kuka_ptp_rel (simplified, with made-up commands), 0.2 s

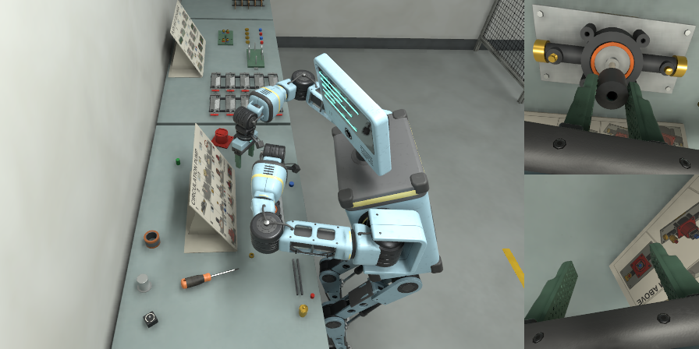R joints 123 51 -99 104 -85 87 -97, 497 -267 122, 0 0 -100, 51 86 0, 76. L joints 111 1 -84 98 87 -96 97, 383 -79 118, 0 0 -100, 0 100 0, 29. Torso joints 429. Base. Camera 402 962 1260, 1 -71 -70, -100 -6 4

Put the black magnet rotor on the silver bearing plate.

L: PTP_REL {A1 -0.81, A2 0.07, A3 -0.67, A4 0.06, A5 -0.90, A6 0.55, A7 -0.06}
L: GRIP(20.4)
